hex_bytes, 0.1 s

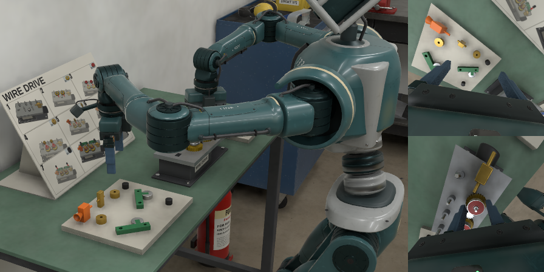R 19 706 1610, -1 100 0, 97 1 26, 45. L -204 676 1356, 2 100 3, 3 -3 100, 110. Base. Camera 791, 1 41 91, 100 -3 0

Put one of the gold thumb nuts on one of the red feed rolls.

80080080080080080098680E80C7FC81A8137FC000800800800
